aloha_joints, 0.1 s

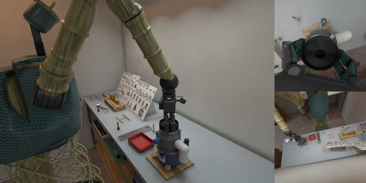R joints 154 22 -11 121 -28 -31 36, 588 -422 233, 0 0 -100, -52 -85 0, 96. Torso joints 660. Base. Camera 175 -1021 667, 36 88 -32, 91 -41 -7
[2.681, 0.382, -0.200, 2.116, -0.494, -0.538, 0.625, 0.85, 0.660, 0.000, 0.000, 0.000]

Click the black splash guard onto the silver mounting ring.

[2.686, 0.382, -0.199, 2.115, -0.492, -0.544, 0.624, 1.00, 0.661, 0.000, 0.000, -0.001]
